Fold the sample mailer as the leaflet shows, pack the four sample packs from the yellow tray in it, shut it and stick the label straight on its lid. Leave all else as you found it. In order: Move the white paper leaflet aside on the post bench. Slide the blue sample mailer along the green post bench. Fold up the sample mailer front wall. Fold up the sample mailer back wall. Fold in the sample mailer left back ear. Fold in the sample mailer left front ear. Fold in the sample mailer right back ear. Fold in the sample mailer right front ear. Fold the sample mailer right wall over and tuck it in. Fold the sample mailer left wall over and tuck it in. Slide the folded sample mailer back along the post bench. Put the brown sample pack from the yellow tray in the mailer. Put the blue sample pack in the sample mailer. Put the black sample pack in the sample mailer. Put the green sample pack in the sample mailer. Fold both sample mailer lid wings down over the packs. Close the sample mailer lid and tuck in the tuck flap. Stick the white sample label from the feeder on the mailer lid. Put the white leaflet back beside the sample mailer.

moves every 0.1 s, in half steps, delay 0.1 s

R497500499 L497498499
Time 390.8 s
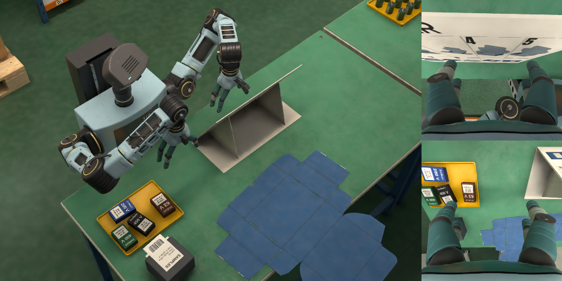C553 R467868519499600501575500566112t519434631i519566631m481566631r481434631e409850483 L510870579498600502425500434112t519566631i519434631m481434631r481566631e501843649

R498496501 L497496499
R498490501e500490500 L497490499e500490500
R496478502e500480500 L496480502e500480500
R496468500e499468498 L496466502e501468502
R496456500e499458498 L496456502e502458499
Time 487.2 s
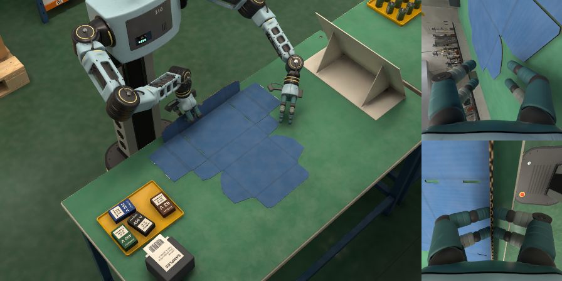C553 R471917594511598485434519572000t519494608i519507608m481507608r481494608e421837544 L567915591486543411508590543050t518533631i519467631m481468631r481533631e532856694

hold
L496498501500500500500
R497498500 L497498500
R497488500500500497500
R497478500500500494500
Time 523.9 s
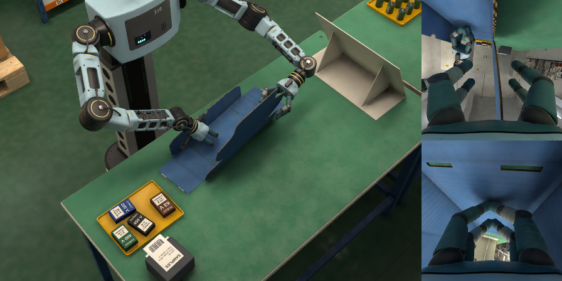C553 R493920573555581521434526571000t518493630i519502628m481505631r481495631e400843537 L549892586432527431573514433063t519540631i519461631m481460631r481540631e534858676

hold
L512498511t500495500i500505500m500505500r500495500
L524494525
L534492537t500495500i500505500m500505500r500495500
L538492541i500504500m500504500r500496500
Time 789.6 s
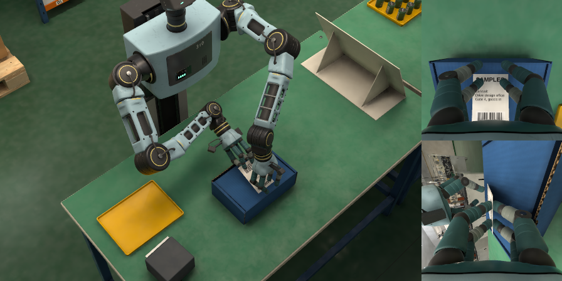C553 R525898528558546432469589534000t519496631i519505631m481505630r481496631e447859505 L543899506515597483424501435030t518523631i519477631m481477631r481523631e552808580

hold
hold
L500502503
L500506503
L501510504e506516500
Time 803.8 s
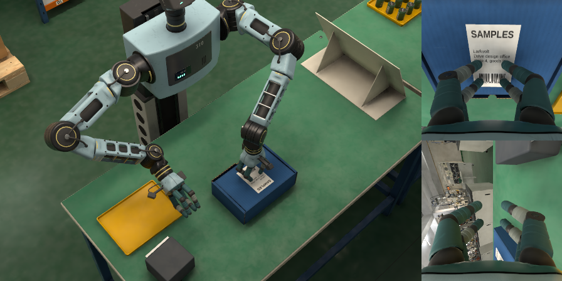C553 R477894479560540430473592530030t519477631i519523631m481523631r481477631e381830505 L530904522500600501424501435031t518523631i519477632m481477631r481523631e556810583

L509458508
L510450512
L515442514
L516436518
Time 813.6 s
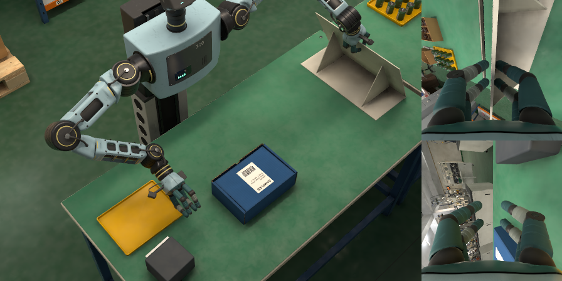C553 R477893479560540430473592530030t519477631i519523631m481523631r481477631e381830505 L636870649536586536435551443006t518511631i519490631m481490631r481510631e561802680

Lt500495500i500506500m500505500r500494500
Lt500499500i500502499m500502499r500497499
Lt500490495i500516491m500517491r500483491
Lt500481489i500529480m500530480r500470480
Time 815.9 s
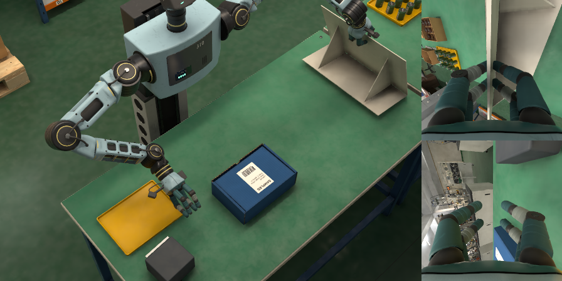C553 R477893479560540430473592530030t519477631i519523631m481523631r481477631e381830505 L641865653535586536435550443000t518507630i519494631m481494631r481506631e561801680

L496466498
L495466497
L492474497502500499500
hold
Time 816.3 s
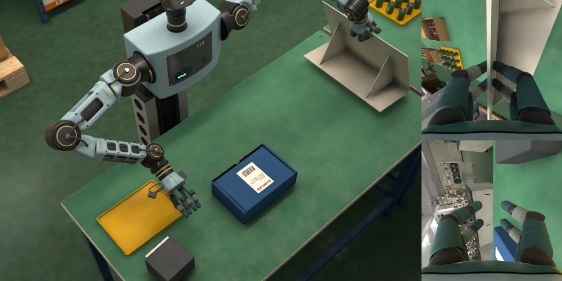C553 R477893479560540430473592530030t519477631i519523631m481523631r481477631e381830505 L641859653535586536435550443000t518507630i519494631m481494631r481506631e560800680

hold
L497496500
hold
hold
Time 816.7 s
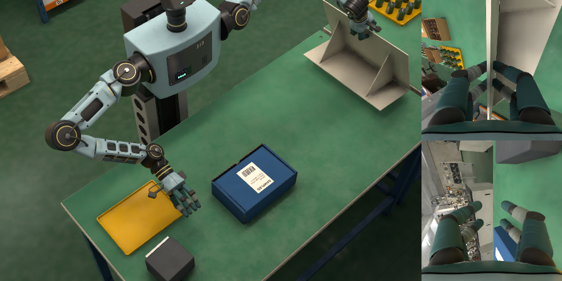C553 R477893479560540430473592530030t519477631i519523631m481523631r481477631e381830505 L641859653536586536435551443000t518507630i519494631m481494631r481506631e560800680

L480494486502490499500
L464494470502480499500
L452492459500474500500
L450494456499470498500e518522490
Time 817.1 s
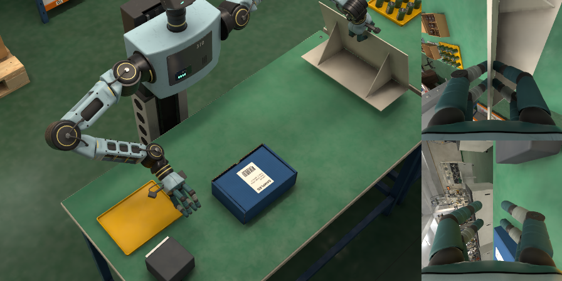C553 R477893479560540430473592530030t519477631i519523631m481523631r481477631e381830505 L637858649533586540440551438000t518507630i519494631m481494631r481506631e561800679

L447494456499470498500
L447496456500470500500
L448496460500470500500t500479487i500535473m500536472r500464472e523520483
L449496462500470500500e519504479
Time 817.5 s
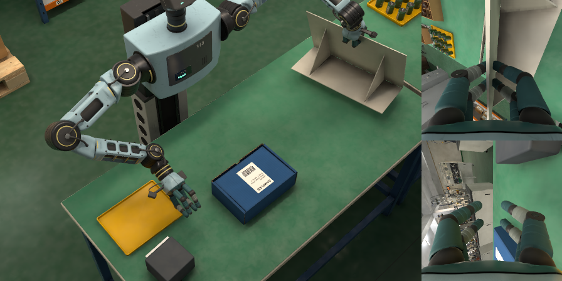C553 R477893479560540430473592530030t519477631i519523631m481523631r481477631e381830505 L628858642526586544452551428000t518507630i519494631m481494631r481506631e565804677

L448496463500468500500e515484474
L445496463500468500500e511470470
L445494466500470500500e507460468
L447496469500470500500e503454466
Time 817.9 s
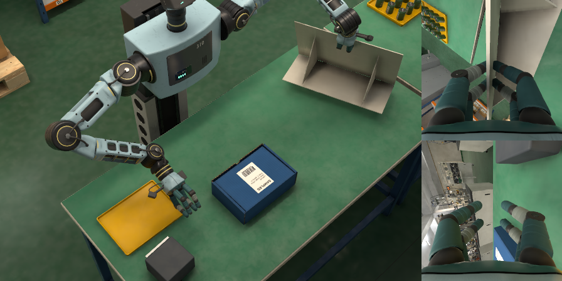C553 R477893479560540430473592530030t519477631i519523631m481523631r481477631e381830505 L620857636517586548467551421000t518507630i519494631m481494631r481506631e567800673

L447496469500470500500e502450462
L447498469500470500500e500452460
L447498469498470501500
L446500467498470501500
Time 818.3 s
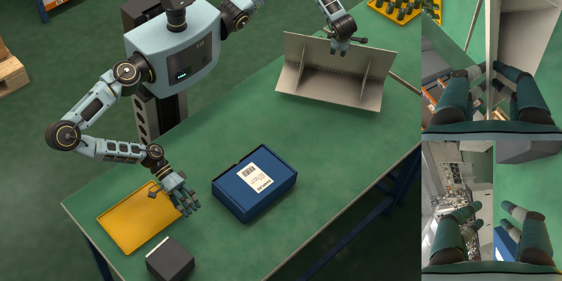C553 R477893479560540430473592530030t519477631i519523631m481523631r481477631e381830505 L611858630509586551481552416000t518507630i519494631m481494631r481506631e567793667

L446498467498468501500
L446498467500468500500
L447496469500468500500
L446496470500470500500
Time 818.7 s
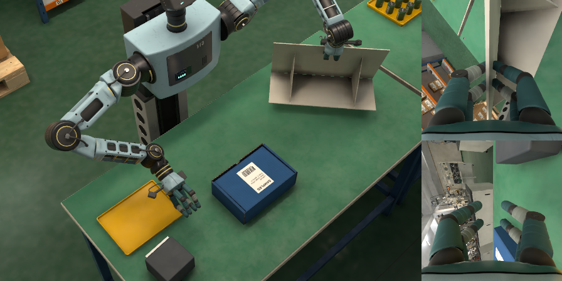C553 R477893479559540430473592530030t519477631i519523631m481523631r481477631e381830505 L602858624500586551496551414000t518507630i519494631m481494631r481506631e568790663

L446496470498470501500
L444498469498470501500
L444498469498468501500
L447498472500470500500
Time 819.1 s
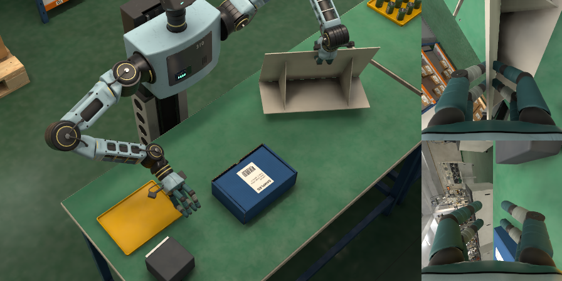C553 R477893479560540430473592530030t519477631i519523631m481523631r481477631e381830505 L593858619491586550511551415000t518507630i519494631m481494631r481506631e568788659

L462498483501478502500
hold
L492498499
hold
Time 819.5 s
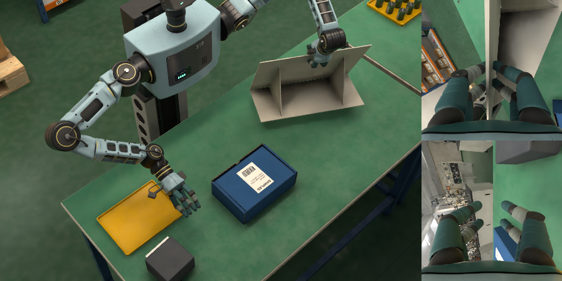C553 R477893479560540430473592530030t519477631i519523631m481523631r481477631e381830505 L588858616486586550519552416000t518507629i519494631m481494631r481506631e568787657

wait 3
L498498501
hold
Lt500479488m500536471r500464471
hold
hold
L478498493500492500500
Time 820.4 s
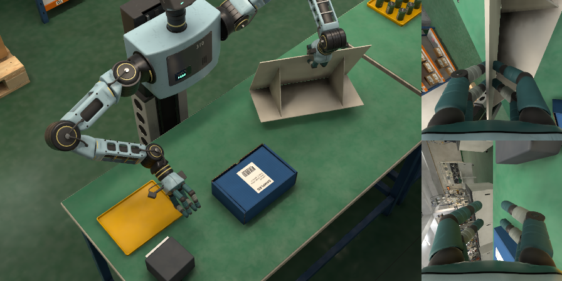C553 R477893479560540430473592530030t519477631i519523631m481523631r481477631e381830505 L588858616486586549519551416000t518507630i519494631m481494631r481506631e568787657

L456496482500482500500
L437496475500476500500
L431494472500476500500
L426494471500478500500
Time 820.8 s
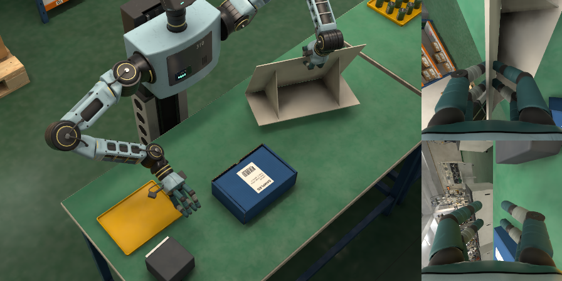C553 R477893479560540430473592530030t519477631i519523631m481523631r481477631e381830505 L581858613481586548527551419000t518507630i519494631m481494631r481506631e568786656

L426494471500478500500
L424496473498478501500
L424498473498478501500
L423498471498478501500
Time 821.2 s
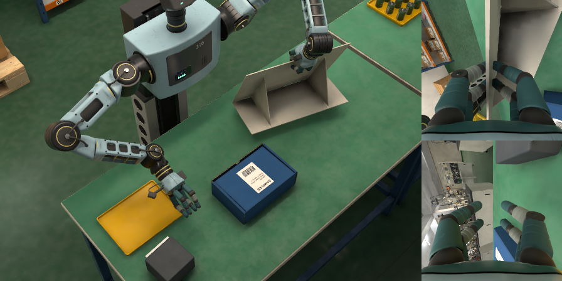C553 R477893479560540430473592530030t519477631i519523631m481523631r481477631e381830505 L569857608476586545537551422000t518507630i519494631m481494631r481506631e567783654

L423498471498478501500
L424498473500478503500
L428498474500478503500
L431500475501478502500
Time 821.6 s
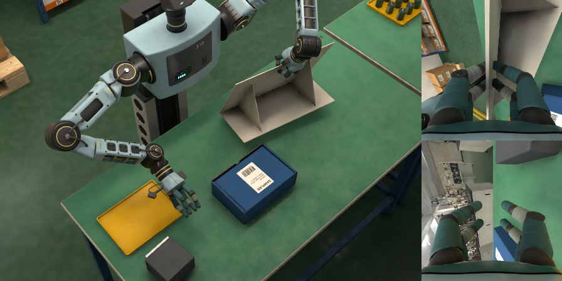C553 R477893479560540430473592530030t519477631i519523631m481523631r481477631e381830505 L556857603470586542546551427000t518507630i519494631m481494631r481506631e566780650

L434502475500480500500e504498480
L438502474500486500500e512506480
L443502473498490501500
L451504473e514508473
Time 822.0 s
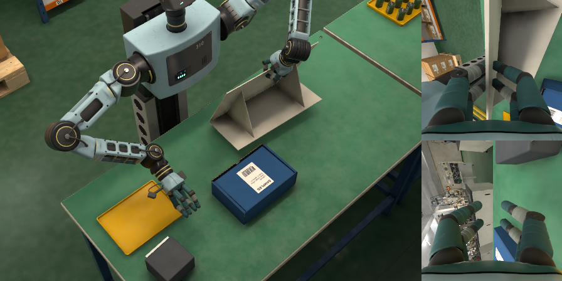C553 R477893479560540430473592530030t519477631i519523631m481523631r481477631e381830505 L545858598467586539553551433000t518507630i519494631m481494631r481506631e567780646

L457506474498494501500e514512473
L459506474t500480489i500535472m500537470
L461506473500496503500e511512467
L461506473500496503500e514516467
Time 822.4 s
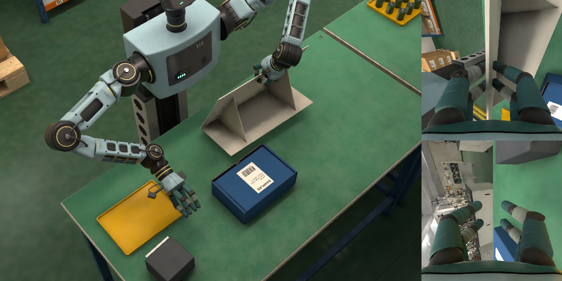C553 R477894479560540430473592530030t519477631i519523631m481523631r481477631e381830505 L538859594466586538555551434000t518507630i519494630m481494631r481506631e568781641

L461506473498496501500e518522469
L461506473498496501500e517522467
L464506476498496501500
L473504484
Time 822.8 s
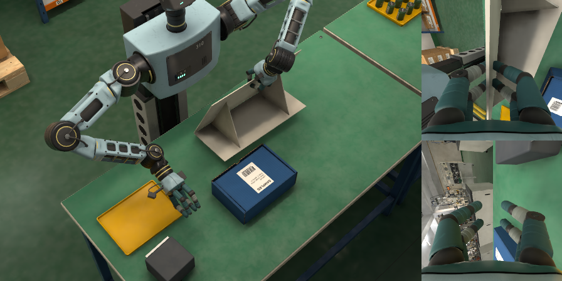C553 R477893479560540430473592530030t519477631i519523631m481523631r481477631e381830505 L532861589465586537556551435000t518507630i519494630m481494631r481506631e570784635

hold
hold
hold
hold
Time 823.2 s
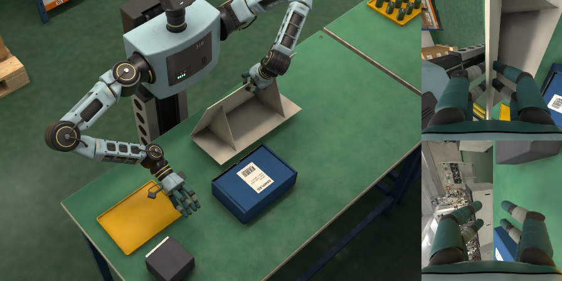C553 R477893479560540430473592530030t519477631i519523631m481523631r481477631e381830505 L529861587464586537557551435000t518507630i519494630m481494631r481506631e570784633

hold
L500498500
L501498502
hold
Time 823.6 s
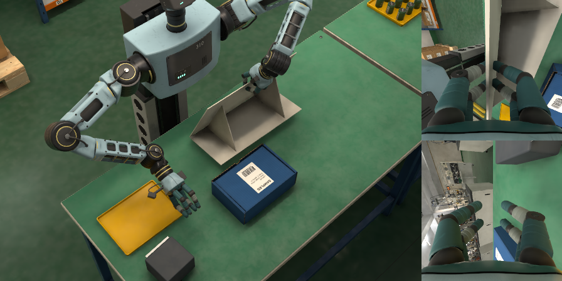C553 R477893479560540430473592530030t519477631i519523631m481523631r481477631e381830505 L529861587464586536557551435000t518507630i519494630m481494631r481506631e570784633

hold
L500500503
L501506502
L503510503
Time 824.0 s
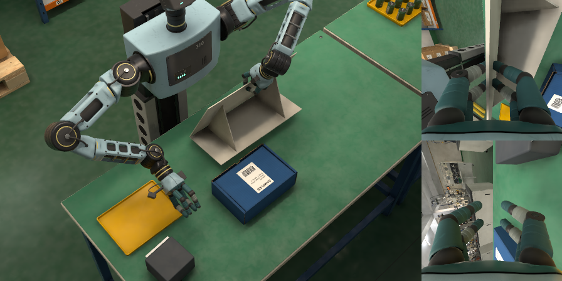C553 R477893479560540430473592530030t519477631i519523631m481523631r481477631e381830505 L529861587464586536557551435000t518507630i519494630m481494631r481506631e571784633

L503512503
L501512504
L500512503
L500512503
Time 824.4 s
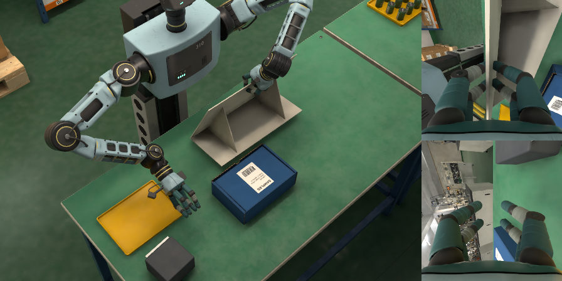C553 R477893479560540430473592530030t519477631i519523631m481523631r481477631e381830505 L530864587464586536556551435000t518507630i519494630m481494631r481506631e571785633

L501512502
L504510502
L507508499
L509506495
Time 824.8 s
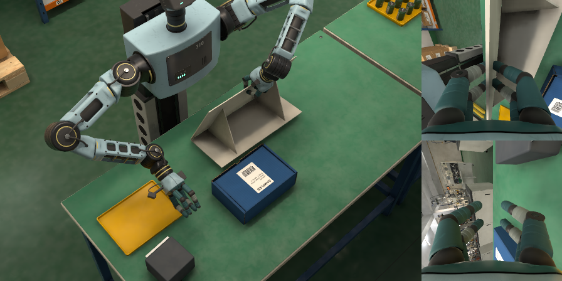C553 R477893479560540430473592530030t519477631i519523631m481523631r481477631e381830505 L530866587464586536556551435000t518507630i519494630m481494631r481506631e571785632

L509506495
L508504494
L508504494
L506504492
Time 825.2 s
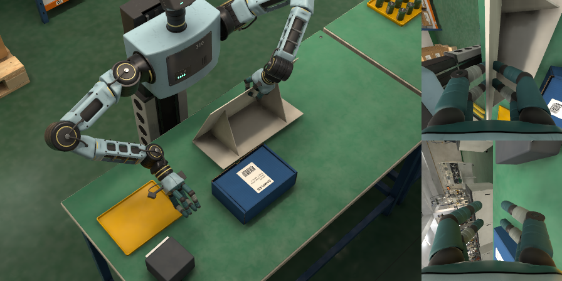C553 R477893479560540430473592530030t519477631i519523631m481523631r481477631e381830505 L532867586464586536556551435000t518507630i519494630m481494631r481506631e572786631

L508504494
L508504494
L509504492
L508506491
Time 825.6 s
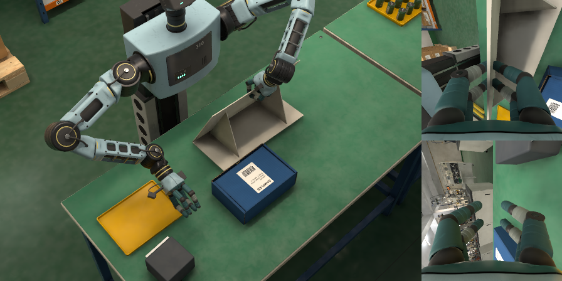C553 R477893479560540430473592530030t519477631i519523631m481523631r481477631e381830505 L533868584464586536556551435000t518507630i519495630m481494631r481506631e572786629

L508506491
L508506491
L506504492
L508504494499500498500
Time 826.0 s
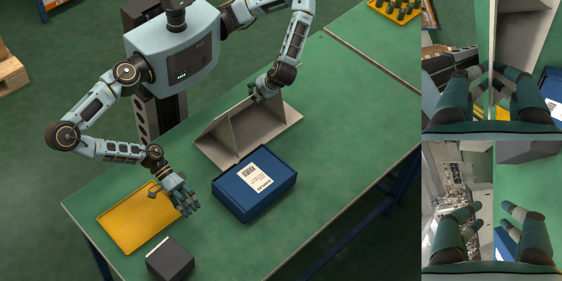C553 R477893479560540430473592530030t519477631i519523631m481523631r481477631e381830505 L535869582464586537556552435000t518507630i519495630m481494631r481506631e572787627

L505502496
hold
hold
hold
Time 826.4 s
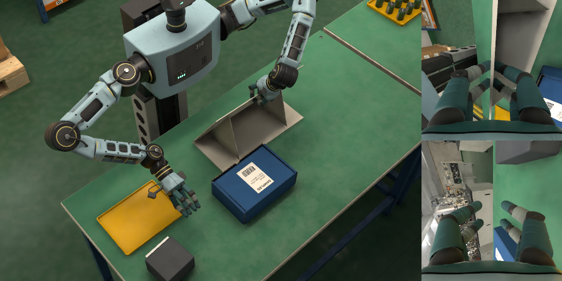C553 R477893479560540430473592530030t519477631i519523631m481523631r481477631e381830505 L536870581464586536557551435000t518507630i519495630m481494631r481506631e572787627

hold
R502492499t500491500i500509500m500510500r500491500 L501500502t500488494i500523485m500525484r500476484
R502486496t500479500i500521500m500522500r500479500 L501502502t500498499i500504498m500505498r500495498
R503480492499500498500t500476500i500524500m500524500r500476500 Lt500502500i500498500m500498500r500502500
R502478490 Lt500503500i500496500m500496500r500503500
R502478490 Lt500508500i500491500m500491500r500509500
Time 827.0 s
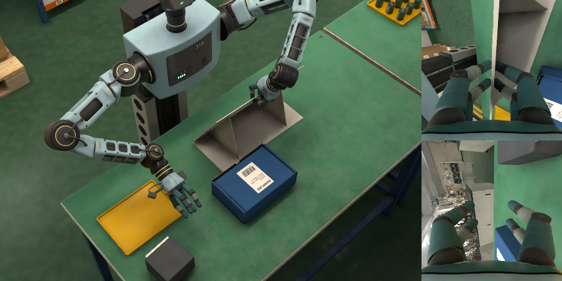C553 R477891478560540430473592529069t519456631i519542632m481542632r481458632e380829506 L536870581464586536557551435000t518509630i519493631m481492631r481508631e572787626

R502478490497500500500 L498496501t500522500i500476499m500477499r500523499
R503478492 L505484496t500532500i500468500m500469499r500533499e501504502
R503478492499500498500m500501500 L511470488t500532501i500466500m500467500r500534500
R503478492499500498500 L515460487t500520500r500523500e505506506
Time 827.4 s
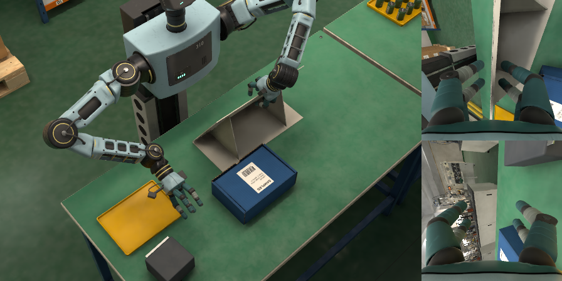C553 R478888476560539430473592529080t519451631i519548632m481548631r481452631e379828506 L536869581464586536557551435049t518534631i519469631m481469631r481531631e572787627

R502478490 L517456486e508510506
R501478492 L515456487
R502480493499500498500 L517458486
R502480493 L517456486
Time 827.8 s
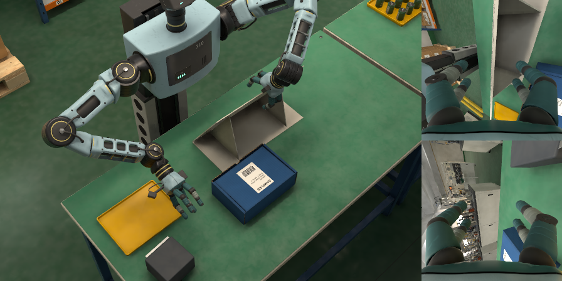C553 R478884474560539430474592528080t519451631i519548632m481548631r481452631e378827507 L539862578464586536557551435080t518548631i519452631m481452631r481548631e573788628

R503480492 L520454486
R503478492499500498500 L525450486
R503478492 L531448490
R502478493 L532448491
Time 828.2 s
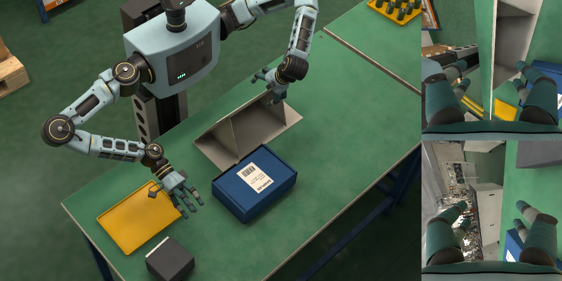C553 R479881472560538430475593528080t519451631i519548632m481548631r481452631e377826508 L543854575464586536557551435081t518548631i519451631m481452631r481549631e571786628

R502478493497500500500 L530452492
R502484496 L520466496
R502490499 L510482499
hold
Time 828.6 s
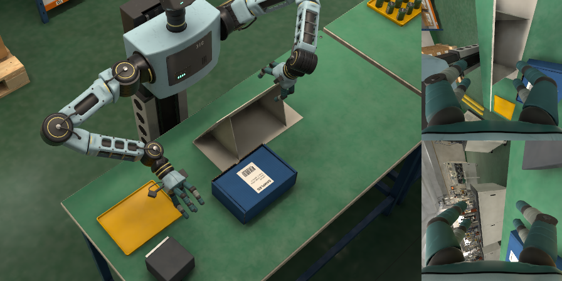C553 R479878471560537429475593527080t519451631i519548632m481548631r481452631e377826508 L548846573464586536557551435081t518548631i519451631m481452631r481549631e570784628

hold
hold
hold
hold
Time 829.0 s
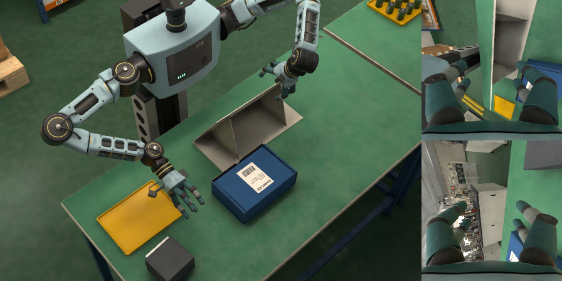C553 R479878471560537429475593527080t519451631i519548632m481548631r481452631e377826508 L548846573464586536557551435081t518548631i519451631m481452631r481549631e570784628

hold
hold
hold
hold
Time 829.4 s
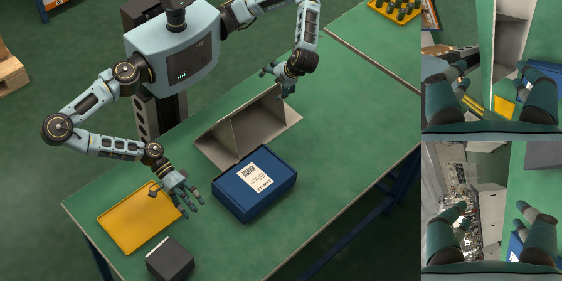C553 R479878471560537429475593527080t519451631i519548632m481548631r481452631e377826508 L548846573464586536557551435081t518548631i519451631m481452631r481549631e570784628

done
